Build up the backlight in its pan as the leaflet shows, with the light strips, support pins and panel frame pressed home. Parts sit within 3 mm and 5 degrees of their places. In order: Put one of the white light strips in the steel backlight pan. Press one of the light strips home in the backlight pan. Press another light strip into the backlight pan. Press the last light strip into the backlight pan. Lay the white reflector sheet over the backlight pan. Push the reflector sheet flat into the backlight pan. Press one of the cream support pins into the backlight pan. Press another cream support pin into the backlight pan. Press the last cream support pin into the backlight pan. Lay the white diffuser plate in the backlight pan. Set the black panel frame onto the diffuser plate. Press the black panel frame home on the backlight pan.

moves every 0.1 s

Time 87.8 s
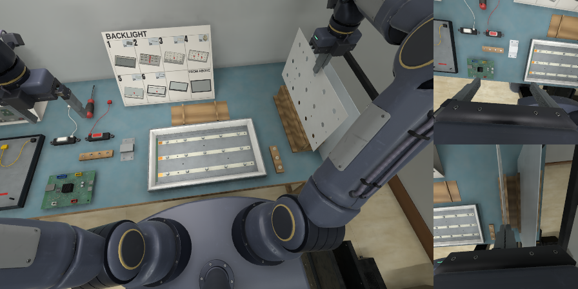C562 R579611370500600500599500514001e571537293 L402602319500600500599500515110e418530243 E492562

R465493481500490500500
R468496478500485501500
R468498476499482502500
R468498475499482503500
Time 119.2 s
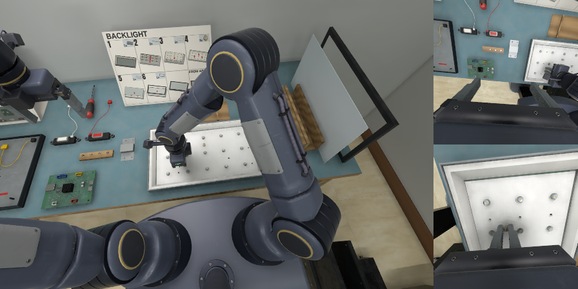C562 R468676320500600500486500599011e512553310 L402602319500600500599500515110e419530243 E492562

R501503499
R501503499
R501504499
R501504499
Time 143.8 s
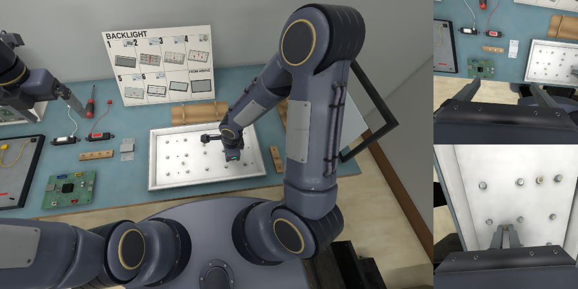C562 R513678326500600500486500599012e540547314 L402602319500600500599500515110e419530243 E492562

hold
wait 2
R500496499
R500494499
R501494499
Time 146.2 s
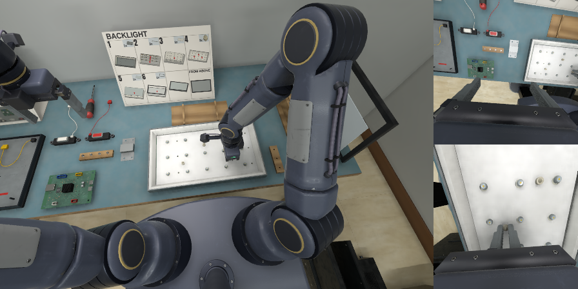C562 R513677326500600499486501599011e540547314 L402602319500600500599500515110e419530243 E492562

R501504500
R501505500
R501505500
R501505499
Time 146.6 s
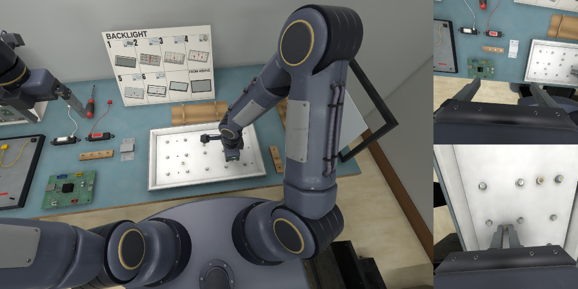C562 R513678326500600499486501599011e540547314 L402602319500600500599500515110e419530243 E492562

R501505499
R500507499
R500508499
R500509499
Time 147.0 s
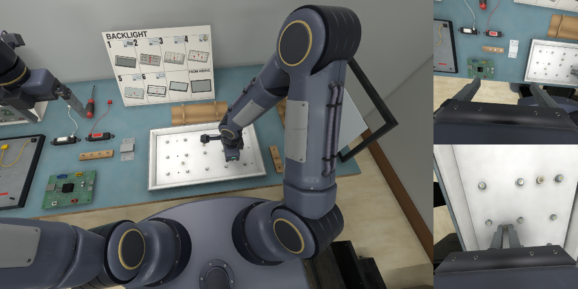C562 R513679327501600500486500599011e539547315 L402602319500600500599500515110e419530244 E492562

hold
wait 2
R500506499
R500504499
R500502499
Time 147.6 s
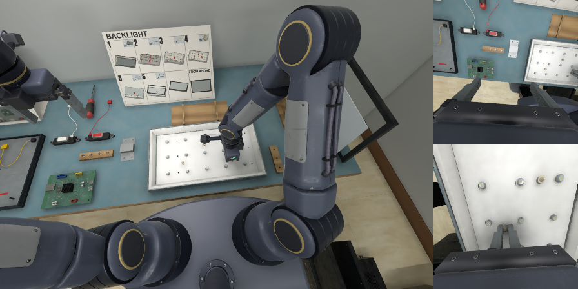C562 R513679326501600500486500599011e539547315 L402602319500600500599500515110e419530244 E492562

R500501499500500501514
R500500499500500501508
hold
hold
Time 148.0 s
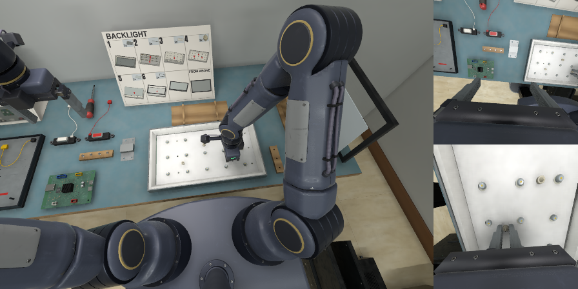C562 R513679326500600500486500599019e540547314 L402602319500600500599500515110e419530243 E492562

hold
hold
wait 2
R501500499500500500497
R501500499500500500496
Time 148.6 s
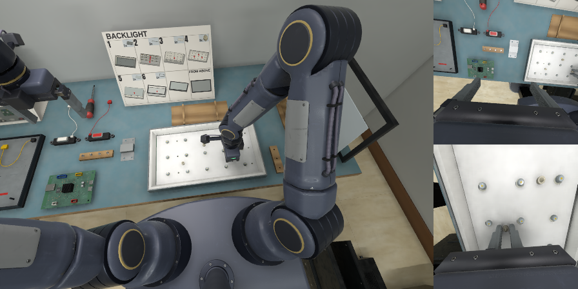C562 R513679326500600500486500599015e539547315 L402602319500600500599500515110e419530243 E492562

hold
R501500499500500500497
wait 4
R501499499
R501498499
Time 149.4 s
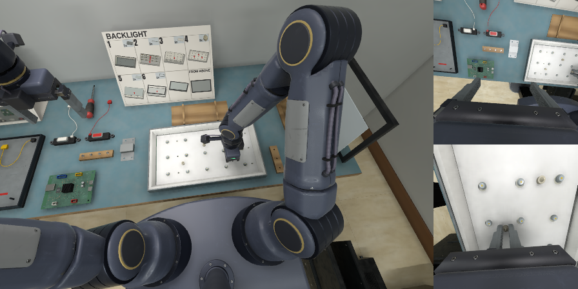C562 R513679326500600499486500599013e540547314 L402602319500600500599500515110e419530243 E492562

hold
R500497499
R500496499
hold
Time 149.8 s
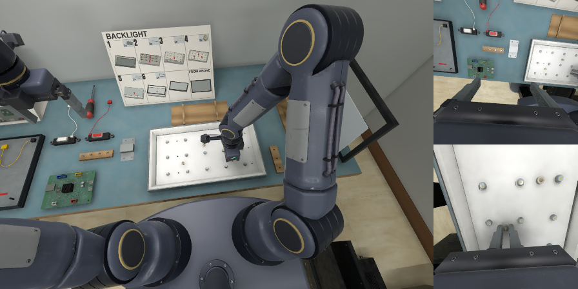C562 R513678326500600499486501599013e540547314 L402602319500600500599500515110e419530243 E492562

R501497499
hold
hold
hold
R500499499500500500517
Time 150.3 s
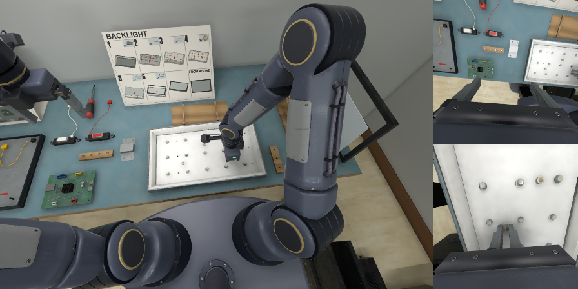C562 R513678326500600499486501599013e540547314 L402602319500600500599500515110e419530243 E492562

hold
hold
hold
hold
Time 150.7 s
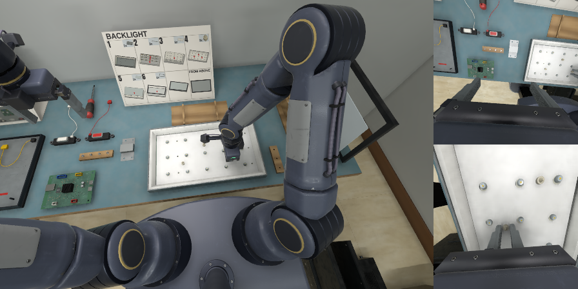C562 R513678326500600499486501599018e540547314 L402602319500600500599500515110e419530243 E492562

hold
R501492500500500500506
R501478500
R506465503501502500500
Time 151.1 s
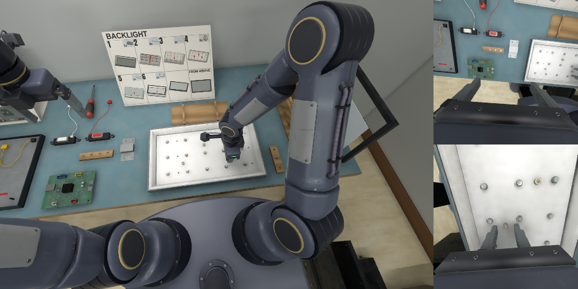C562 R513674326500600499486501599036e543545312 L402602319500600500599500515110e419530243 E492562

R514461509500506500500
R521459514500509500500
R524459517500510500500
R519467512500508500500
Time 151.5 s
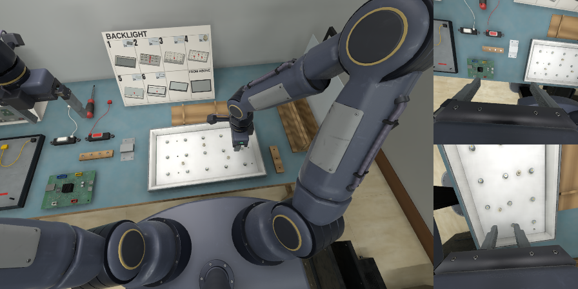C562 R520658332500600500497500600036e557537301 L402602319500600500599500515110e419530243 E492562

R509484505
hold
hold
hold
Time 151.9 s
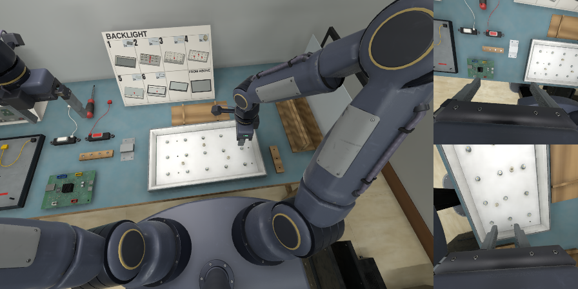C562 R522654333500600500500500600036e560536298 L402602319500600500599500515110e419530243 E492562

R515487508500508500500
R530475516500515500500
R538467521500519500500
R537468520500519500500
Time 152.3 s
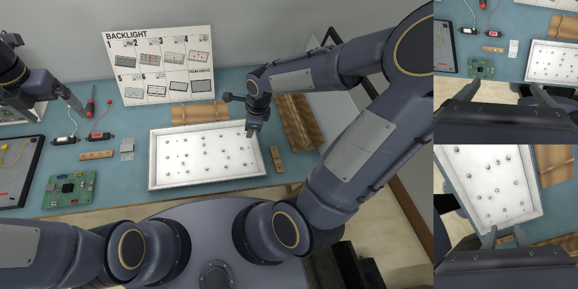C562 R531646338500600500517500599036e566534292 L402602319500600500599500515110e419530243 E492562

R537468521500520500500
R536469520500519500500
R536469521500519499500
R536468521500519499500
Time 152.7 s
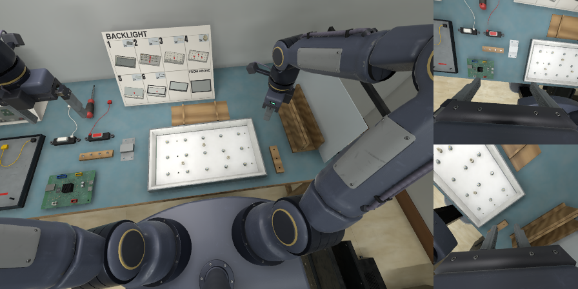C562 R546633347500600500543500590036e570533285 L402602319500600500599500515110e419530243 E492562

R537468522500519499500
R537468521500519500500
R537469521500519500500
R533471519500518500500
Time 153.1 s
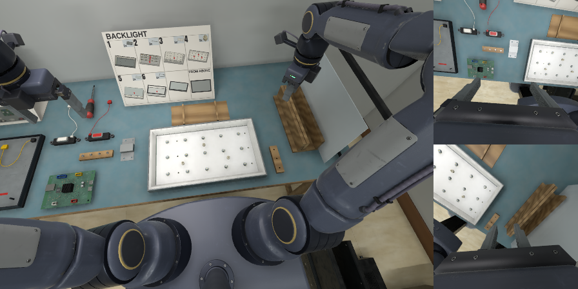C562 R559621355500600499563501578036e572533284 L402602319500600500599500515110e419530243 E492562

R522480512500512500500
hold
R501499499
hold
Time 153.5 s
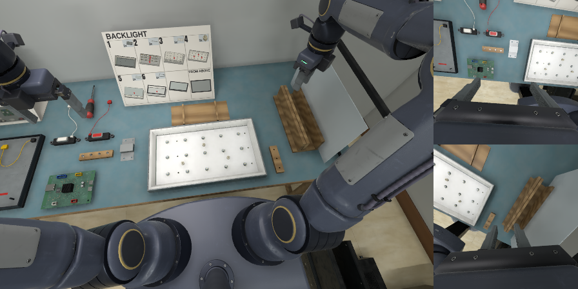C562 R567615360500600499573501568036e572533285 L402602319500600500599500515110e419530243 E492562

R502499500501501499500
R512495504500507499500
R523491509500513500500
R530490512500516500500
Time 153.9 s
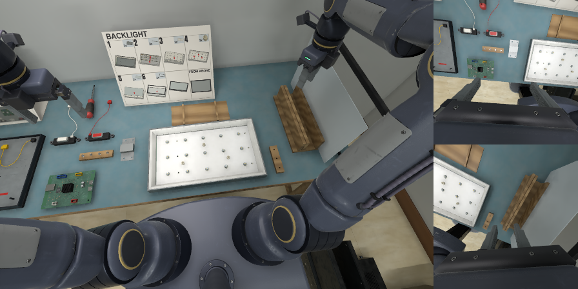C562 R571613362500600499579500561036e573534286 L402602319500600500599500515110e419530243 E492562

R531490513500517500500
R531489513500517500500
R531489513501518500500
R530489512501517500500
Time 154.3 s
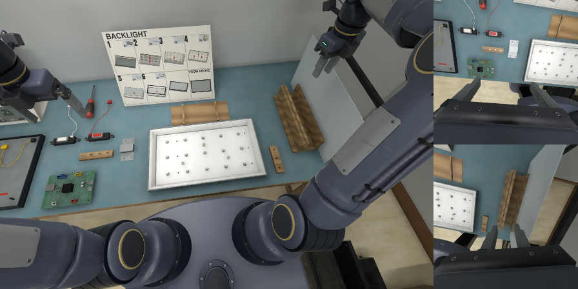C562 R582610367500600499590500543036e573536291 L402602319500600500599500515110e419530243 E492562

R530491512500517500500
R534501513500517500500
R535512512500516499500
R524512508500510499500
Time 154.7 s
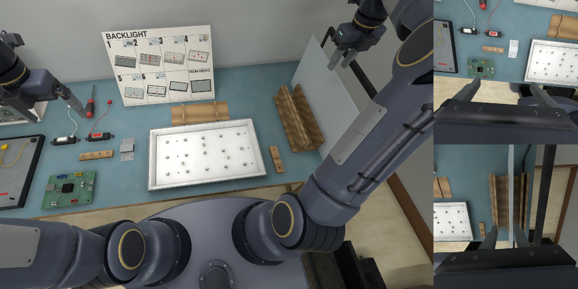C562 R597609373500600499599500517036e575541298 L402602319500600500599500515110e419530243 E492562

R509504503
R501499499501501500500
hold
hold
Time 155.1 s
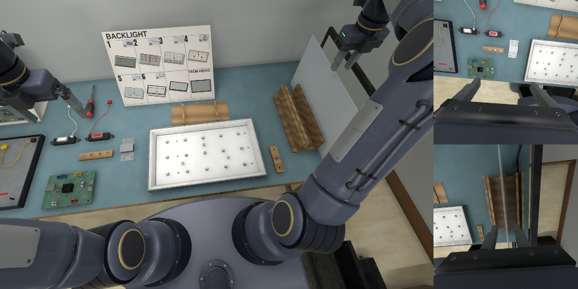C562 R600611374500600500599500513036e576542300 L402602319500600500599500515110e419530243 E492562

R500507499500500500490
R500515499
R500520499
R501520499
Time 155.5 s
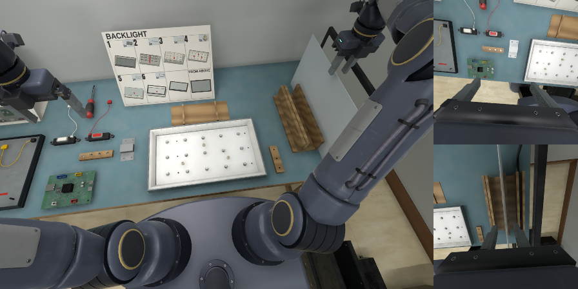C562 R600616374500600500599500513036e576542300 L402602319500600500599500515110e419530243 E492562

R501518499e498503506
R500515499
R499507499
hold
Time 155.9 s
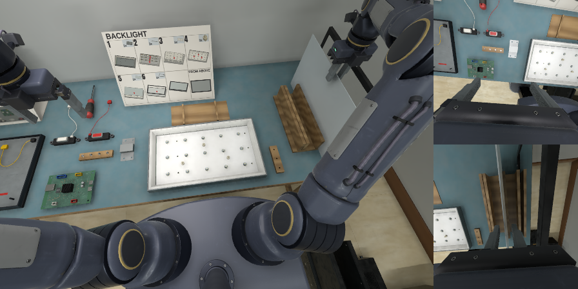C562 R600622374500600500599500513026e575543302 L402602319500600500599500515110e419530243 E492562

hold
R500499499500500500474
hold
hold
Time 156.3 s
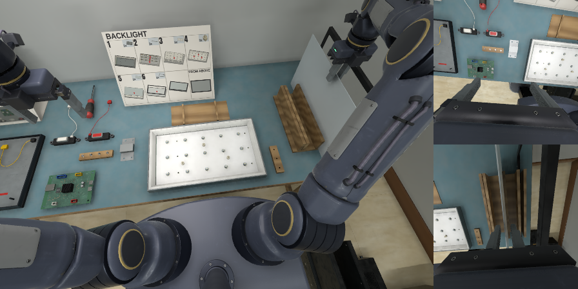C562 R600622374500600500599500513014e575543302 L402602319500600500599500515110e419530243 E492562

hold
hold
hold
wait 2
R500494499
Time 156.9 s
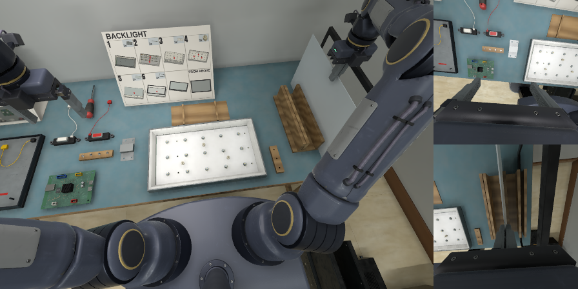C562 R600622374499600500599501513001e576543302 L402602319500600500599500515110e419530243 E492562

R500488499
R500478499
R500472499
R500467499
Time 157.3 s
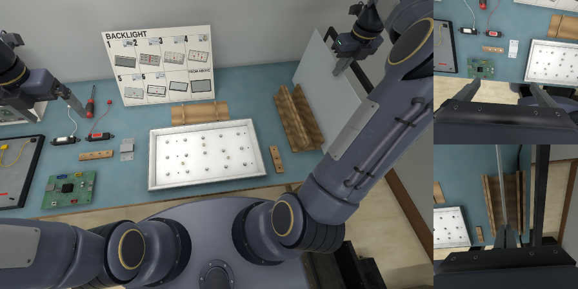C562 R600615373499600499599501513001e575542301 L402602319500600500599500515110e419530243 E492562

R500467499
R500468499
R498470498
R486476494501498500500
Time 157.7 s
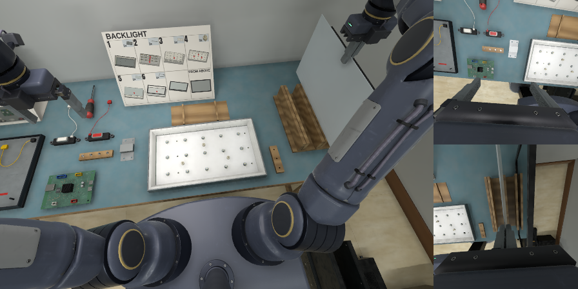C562 R600603373500600499599500513001e574541299 L402602319500600500599500515110e419530243 E492562

R473483488501495500500
R464490482500490500500
R461494479499486501500
R459497478499484503500
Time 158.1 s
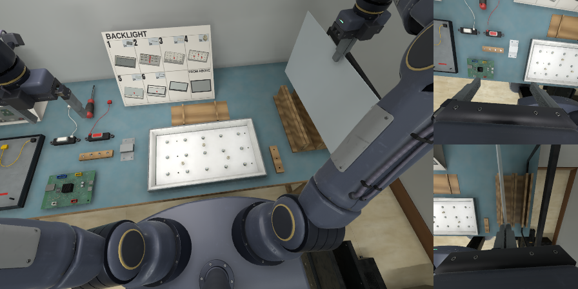C562 R589598369500600500597500523001e572536291 L402602319500600500599500515110e419530243 E492562

R459498477499484503500
R461498477499484503500
R461498478499483503500
R463498481498484503500
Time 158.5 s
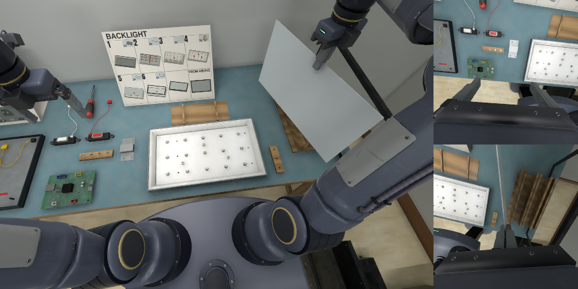C562 R571598359496600497588505548001e572532282 L402602319500600500599500515110e419530243 E492562

R463500483497484503500
R463501485496483504500
R463501486497483504500
R464501486497483504500
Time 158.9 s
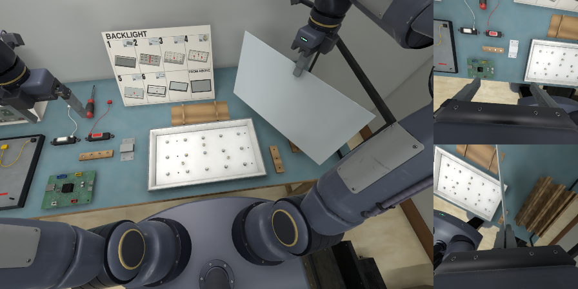C562 R556598353493599492574511566001e571531280 L402602319500600500599500515110e419530243 E492562

R464501485497483504500
R465501485496483504500
R464501486496483504500
R463503488495483503500
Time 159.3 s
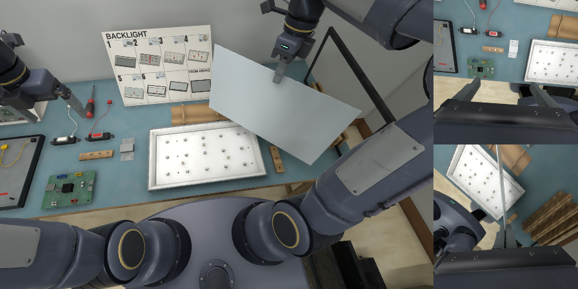C562 R541599347490598485555518582001e569531282 L402602319500600500599500515110e419530243 E492562

R462505489495483503500
R462505490494483502500
R461505490494483502500
R461505490494483502500
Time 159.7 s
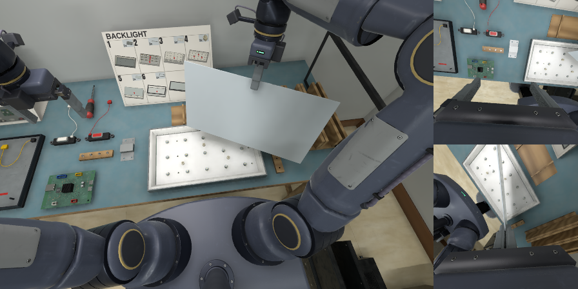C562 R527601344492597476536525590001e564533289 L402602319500600500599500515110e419530243 E492562

R461505489494483503500
R462505489494484503500
R462506490494484502500
R466509491494486501500
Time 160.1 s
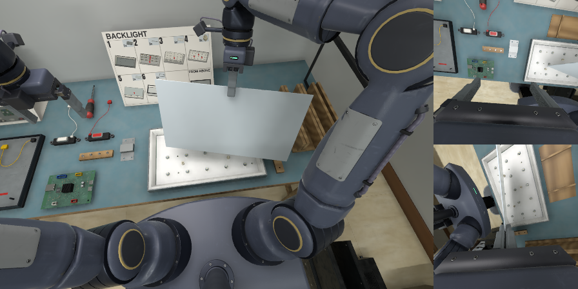C562 R509604339497594465510535593001e557535298 L402602319500600500599500515110e419530243 E492562

R471513492494489501500
R473515492494491501500
R475515493493492500500
R474514493493492500500
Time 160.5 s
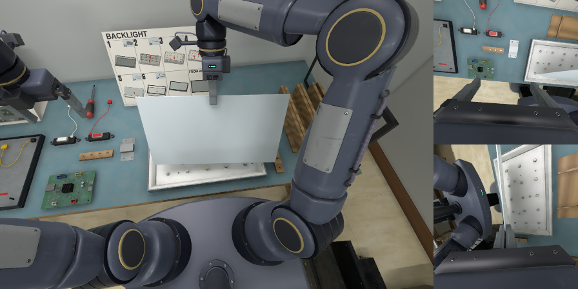C562 R497610337502590457496543590001e548540306 L402602319500600500599500515110e419530243 E492562

R475514492493492500500
R483514493495494500500
R492514494496497500500
R497514495496499500500
